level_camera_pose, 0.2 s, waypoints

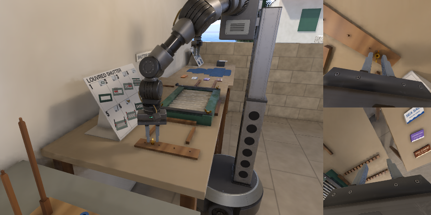R 314 206 1834, 0 100 0, 60 0 80, 54. L -38 411 700, 1 100 0, -100 1 -2, 25. Base. Camera 446, 0 37 93, 100 0 0
R578552708500600500560500580054 L491603425501600500400501498025 B500500500

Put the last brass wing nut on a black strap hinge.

L491605425500600500400500498025 B500500501
